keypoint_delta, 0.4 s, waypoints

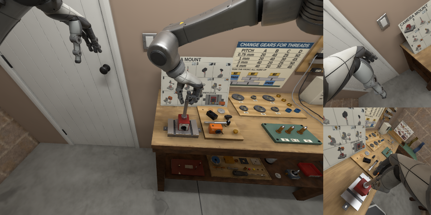R 107 305 410, -1 100 -1, 99 1 14, 21, tips 15 32 134, 26 70 136, 6 69 135, -11 43 72. L -261 130 460, 0 100 0, -5 0 -100, 104, tips 9 10 133, 25 -112 135, 7 -113 135, -11 -113 131. Base. Camera 484, 0 64 77, 100 0 0

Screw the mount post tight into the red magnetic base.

R497500498522500465482500535t500500500m501502500r500500500 L500500500500500501500500501 B500501500
